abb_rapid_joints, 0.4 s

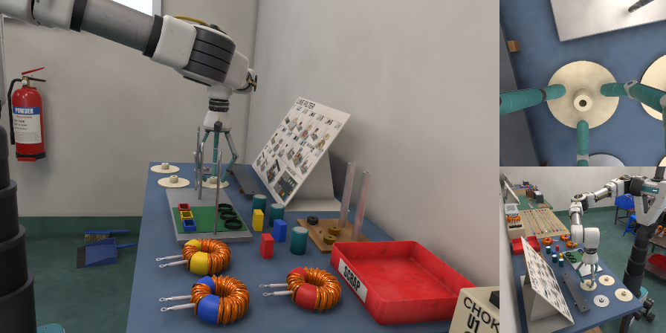R joints 76 16 -90 68 -102 81 108, 576 24 24, 0 0 -100, -58 82 0, 47, tips 0 -30 200, 27 15 199, -26 15 199. Torso joints 405. Base. Camera 97 -971 373, 50 82 -27, 86 -50 9
MoveAbsJ [75.9,15.8,-89.5,68.1,-102.1,81.5,108.0], vmax, fine, tool0;
g_MoveTo 47.5;
Set_thumb [0.0,-29.6,199.6];
Set_index [26.5,15.1,199.5];
Set_middle [-26.3,15.1,199.4];
Set_torso [405.4];
Set_base [0.0,0.0,0.0];

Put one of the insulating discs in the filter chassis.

MoveAbsJ [75.5,15.6,-89.7,67.7,-102.4,81.0,107.9], vmax, fine, tool0;
g_MoveTo 5.7;
Set_thumb [0.0,-11.6,199.7];
Set_index [10.2,5.4,199.5];
Set_middle [-9.9,5.4,199.5];
Set_base [0.0,-0.1,0.0];
